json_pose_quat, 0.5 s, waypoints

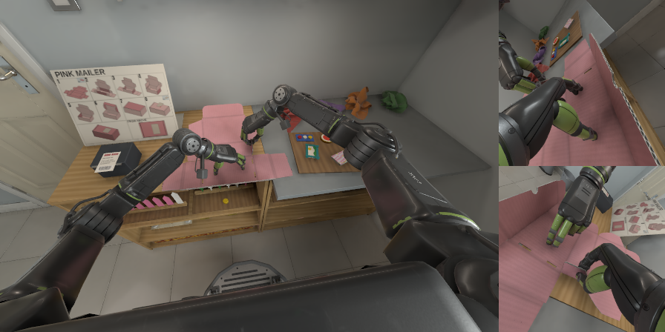R 592 -92 60, 10 0 -99, 1 100 0, 0, tips 16 44 120, 20 56 123, 8 56 123, -10 41 57, -22 42 51. L 497 14 16, 15 1 -99, -17 98 -1, 92, tips 14 7 124, 24 -101 125, 6 -100 125, -10 -41 65, -21 -39 58. Base. Head -8 52. Camera 95 -10 541, 61 -9 -79, -14 -99 0
{"right": {"position": [0.592, -0.092, 0.060], "rotation": [0.052, 0.003, 0.999, 0.000], "gripper": 0.000, "thumb": [0.016, 0.044, 0.120], "index": [0.020, 0.056, 0.123], "middle": [0.008, 0.056, 0.123], "ring": [-0.010, 0.041, 0.057], "little": [-0.022, 0.042, 0.051]}, "left": {"position": [0.497, 0.014, 0.016], "rotation": [0.073, -0.088, 0.993, 0.000], "gripper": 0.092, "thumb": [0.014, 0.007, 0.124], "index": [0.024, -0.101, 0.125], "middle": [0.006, -0.100, 0.125], "ring": [-0.010, -0.041, 0.065], "little": [-0.021, -0.039, 0.058]}, "base": [0.000, 0.000, 0.000], "head": [-0.141, 0.906]}

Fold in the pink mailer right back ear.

{"right": {"position": [0.561, -0.087, 0.062], "rotation": [0.233, 0.008, 0.972, 0.012], "thumb": [0.021, 0.075, 0.102], "index": [0.020, 0.038, 0.115], "middle": [0.005, 0.039, 0.114], "ring": [-0.010, 0.044, 0.055], "little": [-0.021, 0.041, 0.051]}, "left": {"position": [0.496, 0.017, 0.004], "rotation": [0.071, -0.089, 0.993, 0.011], "gripper": 0.090, "thumb": [0.015, 0.005, 0.125], "index": [0.024, -0.100, 0.125], "middle": [0.007, -0.099, 0.125], "little": [-0.021, -0.040, 0.058]}}
